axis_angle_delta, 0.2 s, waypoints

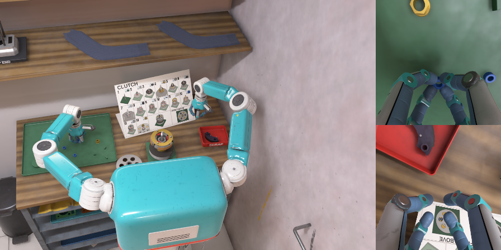R 576 -269 128, 0 1 -100, 34 94 1, 24, tips 0 -19 123, 19 0 123, 0 19 123, -19 0 123. L 564 367 35, 0 0 -100, -85 -52 0, 10, tips 0 12 122, 11 0 122, 0 -11 122, -12 0 122. Base. Camera -672 176 1555, 63 -20 -75, -21 -97 9

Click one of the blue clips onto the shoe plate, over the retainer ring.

right position: 0.0 0.0 0.0; gripper: 2.5; thumb: 0.0 0.0 0.0; index: -0.1 0.0 0.0; middle: 0.0 0.0 0.0; ring: 0.0 0.0 0.0
left position: 0.0 0.0 1.7; gripper: 0.0; thumb: 0.0 -1.4 -0.8; index: -2.2 0.0 -1.4; middle: 0.0 2.0 -1.4; ring: 2.1 0.0 -1.3
base: 0.0 0.0 0.0
